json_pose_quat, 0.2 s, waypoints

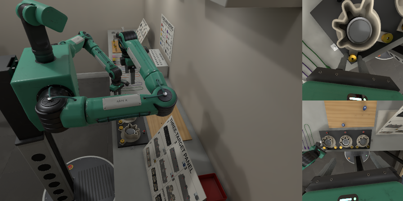R 423 31 368, 0 0 -100, 0 -100 0, 110. L 393 324 20, 0 0 -100, -79 -61 0, 32. Base. Camera 215 -825 900, 29 73 -62, 94 -34 3
{"right": {"position": [0.423, 0.031, 0.368], "rotation": [0.001, 1.000, 0.000, -0.001], "gripper": 0.110}, "left": {"position": [0.393, 0.324, 0.020], "rotation": [0.000, 0.898, -0.440, 0.001], "gripper": 0.032}, "base": [0.000, 0.000, 0.000]}

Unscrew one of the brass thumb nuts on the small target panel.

{"right": {"rotation": [0.000, 1.000, 0.000, 0.000]}, "left": {"position": [0.393, 0.323, 0.020], "rotation": [0.002, 0.768, -0.640, 0.001]}}
